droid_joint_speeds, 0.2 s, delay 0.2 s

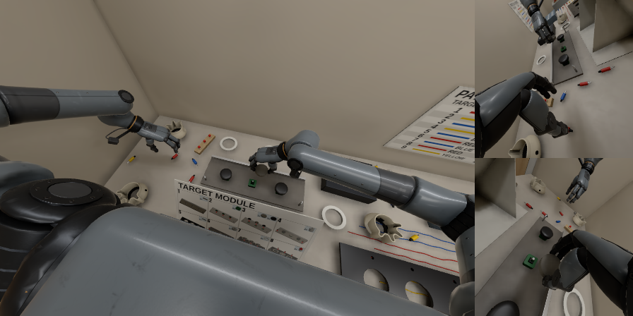R joints 51 49 -74 115 71 -44 -15, 447 17 112, 0 0 -100, 5 100 0, 46, tips 16 15 124, 26 77 125, 6 77 124, -13 42 56. L joints 37 104 -69 103 145 -46 -90, 410 433 133, 0 0 -100, -36 93 0, 70, tips 17 -4 124, 27 -90 125, 6 -90 125, -13 -40 66. Torso joints 747. Base. Head 17 57. Camera 117 21 688, 52 16 -84, 29 -96 0

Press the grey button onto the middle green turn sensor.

[-0.04, -0.06, -0.05, 0.01, -0.10, 0.03, 0.02, 0.68, 0.000, 0.000, 0.000, 0.000, 0.000, 0.000, 0.000, 0.000, 0.000, 0.000, 0.000, 0.000, 0.00, 0.01, 0.00, 0.01, 0.00, 0.00, 0.00, 0.28, 0.000, 0.000, 0.000, 0.000, 0.000, 0.000, 0.000, 0.000, 0.000, 0.000, 0.000, 0.000, 0.000, 0.000, 0.000, 0.00, 0.00, 0.00]
